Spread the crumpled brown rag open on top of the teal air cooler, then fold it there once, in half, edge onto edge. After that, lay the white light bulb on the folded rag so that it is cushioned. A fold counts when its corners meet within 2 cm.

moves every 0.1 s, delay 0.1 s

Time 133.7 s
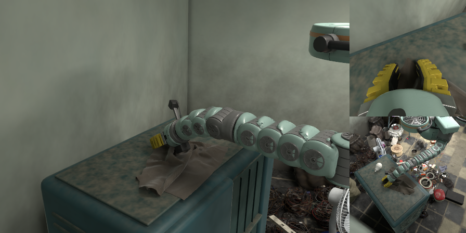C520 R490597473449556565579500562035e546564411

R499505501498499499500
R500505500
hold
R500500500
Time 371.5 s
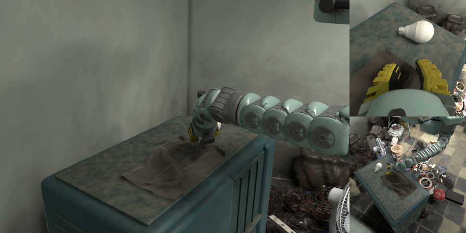C520 R521593473503568573598482513034e546552404

hold
hold
hold
R502493499499498502495
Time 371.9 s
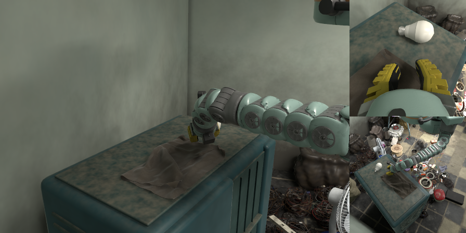C520 R521593473503568573598482513034e546552404

R504488498497496504490
R506489496495494505500
R507493496494493505483
R509499495494491505500
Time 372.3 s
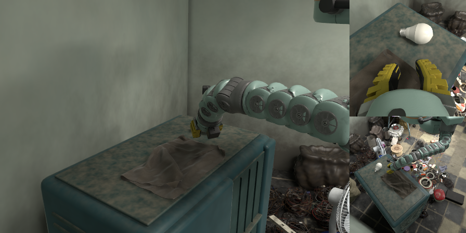C520 R523589472494572569597489520033e548545402

R508505496494489504500e519485505
R505505497496492502500e512496503
Re503505499
R499499500
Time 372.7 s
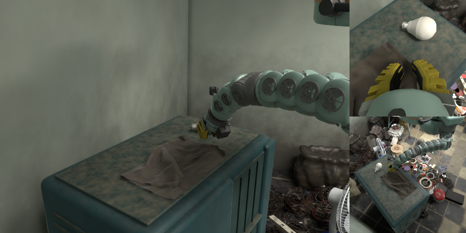C520 R526590470482576563594496533019e555539403

Re498508498
Re499511496
hold
hold
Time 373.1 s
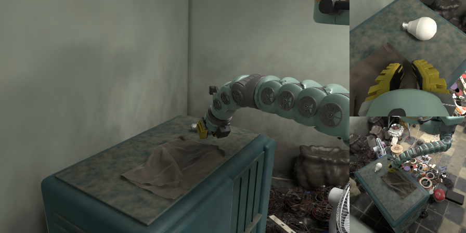C520 R526590470482576563594496532019e555542402

R499499500
hold
Re503519499
R500500500
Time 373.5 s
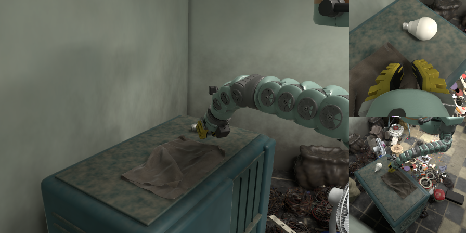C520 R526590471482576563595496532019e554542402

Re506526501
Re508524504
Re507518505
Re507513506
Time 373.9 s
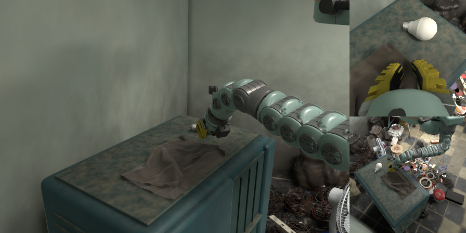C520 R526590470482576563595495532019e557552403

R499500500e507513507
R500501500e507512507
Re507512508
Re508511508
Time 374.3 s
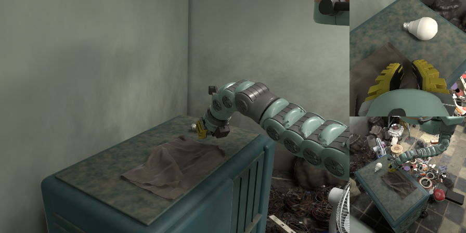C520 R525590470482576563595495532019e559558405

R499501500e505510508
Re505509507
R500501499499499500492
R504503499497495502500e514509512
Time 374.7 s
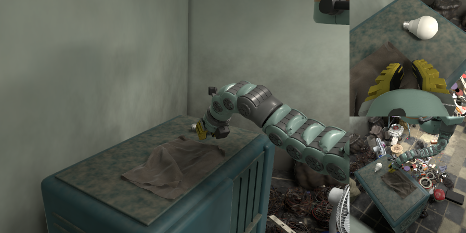C520 R525590470482576563595495532019e562563409

R506505497495491503490e524512516
R508509497495491502500
R504509498496493502500
R501509499
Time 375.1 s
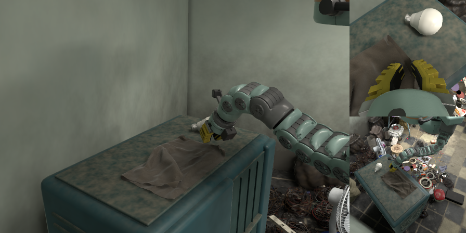C520 R528593469474578556591500542013e569566413

R500510500
R500512500499499500500
R499512500
R500508500
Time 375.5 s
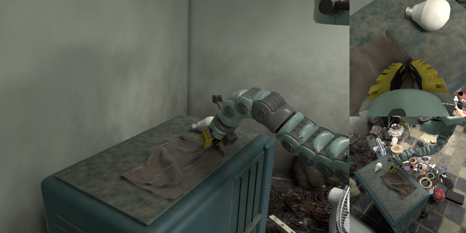C520 R528597469471579554590502544010e572569414

hold
R500500500
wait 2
R500501500
hold
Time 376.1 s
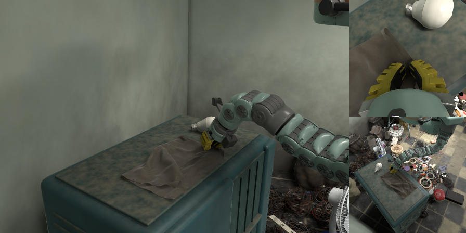C520 R528598469471579554590502544010e572570414

R500501500
hold
hold
R500501500500500500505
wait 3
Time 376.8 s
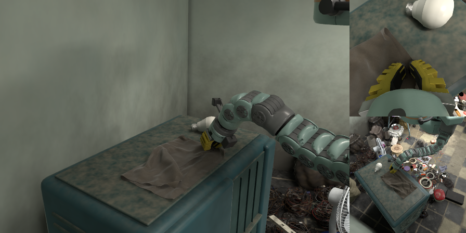C520 R528599469471579554590502545010e572570414

R500501500500500500504
R499501499
R498501499500500500504
R496501499
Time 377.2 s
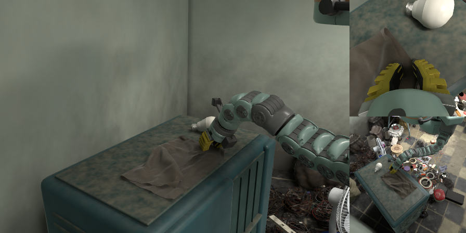C520 R527599469471579554590502545026e571570414

R497501499500501500504
R496502498
R497502498500500500500
R496502498
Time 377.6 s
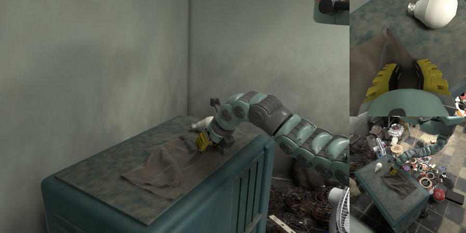C520 R526599469472579555590502544034e570570413

R496502498
hold
hold
hold
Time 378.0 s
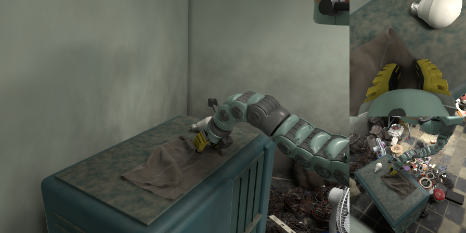C520 R524599468471579555590502544034e569570413

R500502500500500500504
hold
hold
hold
R500502500500500500505
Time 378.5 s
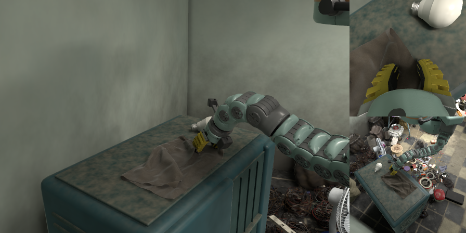C520 R524599468471579555590502544039e569570412

R499502500
R498502499
R497502499499500500497
R496503499
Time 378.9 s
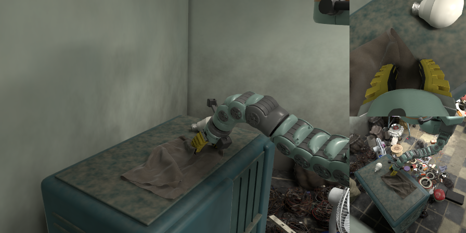C520 R524599468472579555590502544046e568570412

hold
hold
hold
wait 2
R501496498500500501496
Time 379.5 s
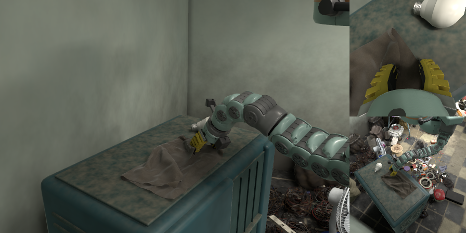C520 R523599468472579554590502544045e567569412

R501490497500500501510
R499486498501500500506
R496488496500501500515
R492490494501501500500
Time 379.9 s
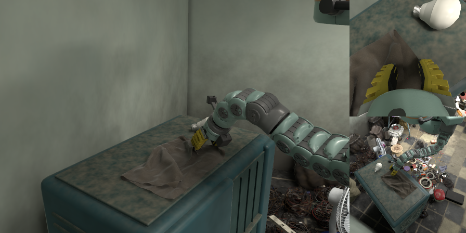C520 R523595467472579555590502544043e567567412

R490492493502502500524
R488493492502502500500
R489493492502502500517
R491494493
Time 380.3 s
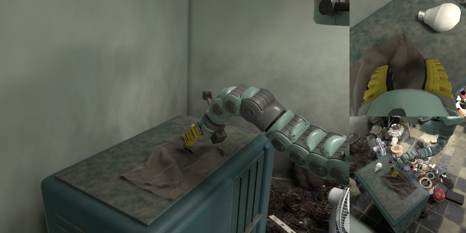C520 R519592464473578557591501542065e563566409

R492496494501501499500
R495498497
hold
hold
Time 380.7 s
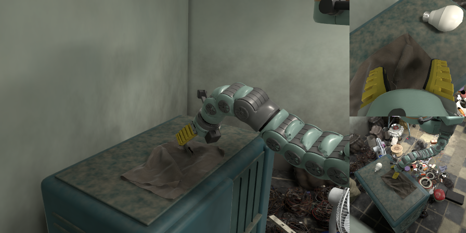C520 R516590461474577558591500540075e559564406

hold
hold
hold
hold
R499500498500503500496
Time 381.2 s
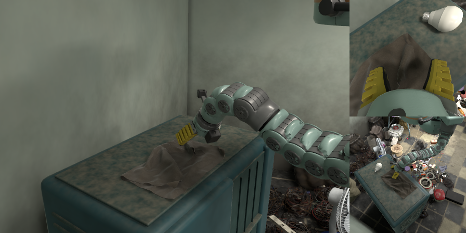C520 R516590461474577559591500540075e559564406

R498501497500506501492
R497501496500507501500
R499501496501508500488
R498501495500508500500
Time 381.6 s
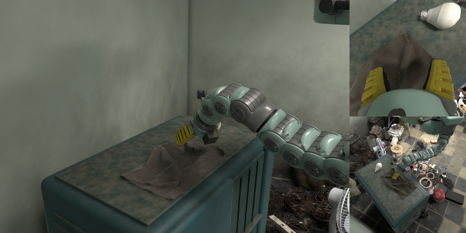C520 R515590460479577561595501533071e556563403

R498503496500508500493
R498504498500507499500
R499505499500505499500
R499509501500503500500
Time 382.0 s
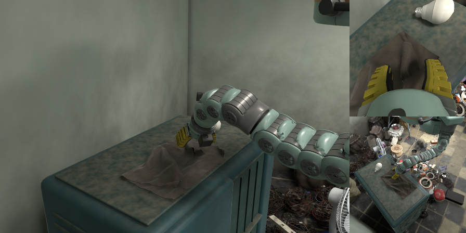C520 R514592459486577562597500522062e552562400

R500512504500501500493
R500510504
R502506503500500500491
R504505501
